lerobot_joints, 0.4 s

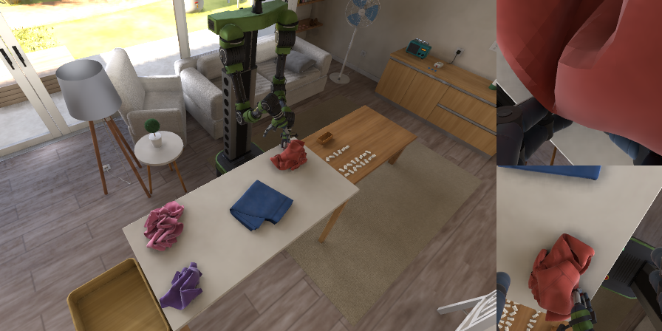R joints 7 23 120 24 -108 157, 559 -240 1103, 1 0 -100, -87 -50 0, 126, tips 0 -75 146, 12 74 147, -12 74 147. L joints -31 -4 99 7 -55 169, 445 -9 797, 1 0 -100, 76 -64 1, 9, tips 0 14 145, 12 -13 146, -12 -12 146. Torso joints 657. Base. Camera 1319 -1135 2140, -49 45 -75, 62 78 5
{"right_j1.pos": 7.4, "right_j2.pos": 23.3, "right_j3.pos": 120.1, "right_j4.pos": 24.2, "right_j5.pos": -107.7, "right_j6.pos": 157.3, "right_grip.pos": 100, "right_thumb_x.pos": 0.0, "right_thumb_y.pos": -74.9, "right_thumb_z.pos": 145.6, "right_index_x.pos": 11.5, "right_index_y.pos": 73.7, "right_index_z.pos": 146.7, "right_middle_x.pos": -11.5, "right_middle_y.pos": 73.7, "right_middle_z.pos": 146.7, "left_j1.pos": -30.7, "left_j2.pos": -3.8, "left_j3.pos": 98.7, "left_j4.pos": 7.2, "left_j5.pos": -54.9, "left_j6.pos": 168.6, "left_grip.pos": 7, "left_thumb_x.pos": 0.0, "left_thumb_y.pos": 14.1, "left_thumb_z.pos": 144.8, "left_index_x.pos": 11.5, "left_index_y.pos": -12.7, "left_index_z.pos": 146.5, "left_middle_x.pos": -11.5, "left_middle_y.pos": -12.2, "left_middle_z.pos": 146.3, "t1.pos": 656.6, "forward.pos": 0.0, "left.pos": 0.0, "turn_left.pos": 0.0}

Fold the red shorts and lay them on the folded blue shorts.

{"right_j1.pos": 7.4, "right_j2.pos": 23.3, "right_j3.pos": 120.1, "right_j4.pos": 24.1, "right_j5.pos": -107.7, "right_j6.pos": 157.3, "right_grip.pos": 100, "right_thumb_x.pos": 0.0, "right_thumb_y.pos": -74.8, "right_thumb_z.pos": 145.6, "right_index_x.pos": 11.5, "right_index_y.pos": 73.6, "right_index_z.pos": 146.8, "right_middle_x.pos": -11.5, "right_middle_y.pos": 73.6, "right_middle_z.pos": 146.8, "left_j1.pos": -31.2, "left_j2.pos": -4.1, "left_j3.pos": 103.8, "left_j4.pos": 7.2, "left_j5.pos": -59.9, "left_j6.pos": 168.7, "left_grip.pos": 0, "left_thumb_x.pos": 0.0, "left_thumb_y.pos": 7.6, "left_thumb_z.pos": 145.6, "left_index_x.pos": 11.5, "left_index_y.pos": -5.2, "left_index_z.pos": 146.7, "left_middle_x.pos": -11.5, "left_middle_y.pos": -6.0, "left_middle_z.pos": 146.3, "t1.pos": 656.5, "forward.pos": 0.0, "left.pos": 0.0, "turn_left.pos": 0.0}
